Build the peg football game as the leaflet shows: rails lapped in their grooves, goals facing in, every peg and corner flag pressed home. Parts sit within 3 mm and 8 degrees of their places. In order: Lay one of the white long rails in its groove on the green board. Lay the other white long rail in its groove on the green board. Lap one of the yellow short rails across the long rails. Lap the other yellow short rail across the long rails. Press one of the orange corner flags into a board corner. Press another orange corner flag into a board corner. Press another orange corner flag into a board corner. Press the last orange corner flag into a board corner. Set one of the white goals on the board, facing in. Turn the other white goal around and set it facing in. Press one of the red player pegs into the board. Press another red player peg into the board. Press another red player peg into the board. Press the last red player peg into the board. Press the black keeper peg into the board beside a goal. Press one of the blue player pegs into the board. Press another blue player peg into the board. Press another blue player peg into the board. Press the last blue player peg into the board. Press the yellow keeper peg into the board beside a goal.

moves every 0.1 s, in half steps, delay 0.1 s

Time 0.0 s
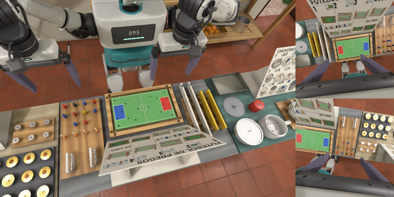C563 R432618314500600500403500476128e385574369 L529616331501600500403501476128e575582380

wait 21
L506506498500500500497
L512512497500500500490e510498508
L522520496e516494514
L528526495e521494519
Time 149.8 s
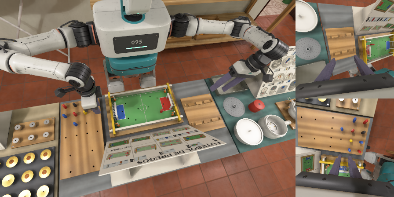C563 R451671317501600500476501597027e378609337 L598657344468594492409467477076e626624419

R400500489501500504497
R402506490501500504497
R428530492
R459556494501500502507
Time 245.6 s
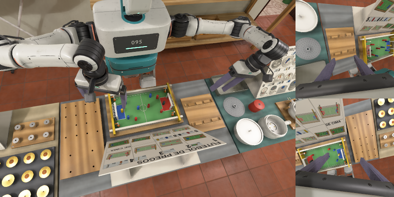C563 R469642312501600500401501513128e399597327 L598657344468594492409467477076e626624418

hold
hold
R499500498500500500500
hold
R500500500
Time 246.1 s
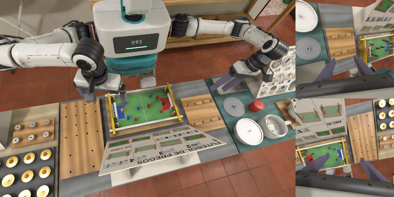C563 R469642312500600500401500511128e399597327 L598657344468594491409467477076e626624418

hold
hold
hold
hold
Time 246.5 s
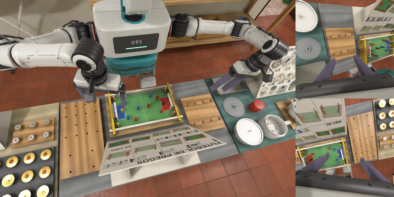C563 R469642312500600500401500511128e399597327 L598657344468594491409467477076e626624418

hold
hold
hold
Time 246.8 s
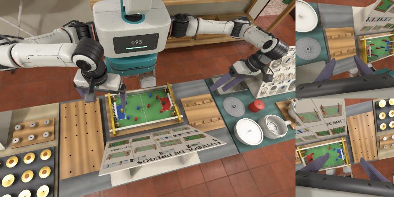C563 R469642312500600500401500511128e399597327 L598657344468594492409467477076e626624418

hold
hold
hold
hold
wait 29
done
